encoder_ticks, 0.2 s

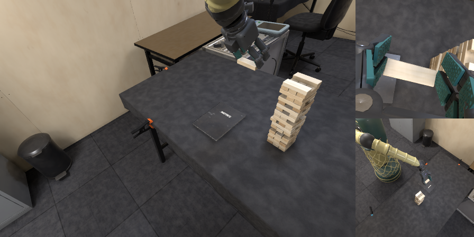R joints 122 3 34 75 104 38 71, 1006 0 343, 57 -5 -82, -10 -100 0, 74. Torso joints 705. Camera 483 -310 648, 39 61 -69, 76 -64 -14
3433,2088,2435,2902,3234,2482,2856,74,705

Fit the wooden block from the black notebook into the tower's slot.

3446,2132,2449,2896,3250,2500,2796,70,705
